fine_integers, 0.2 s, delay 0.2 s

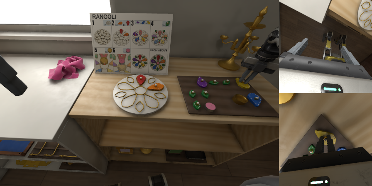R 451 -606 31, 0 0 -100, -72 -69 0, 12. L 282 219 264, 0 0 -100, 0 -100 0, 110. Base. Head -10 46. Camera 119 -14 384, 68 -12 -72, -17 -98 0
45096,-60646,3098,-28890,12319,24,1177,28198,21912,26382,31414,32,10,11000,0,0,0,-1737,8036

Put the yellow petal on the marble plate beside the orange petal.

45145,-60650,4944,-28897,12317,25,42,28199,21917,26355,31413,33,10,11000,-18,0,-1,-1713,8028
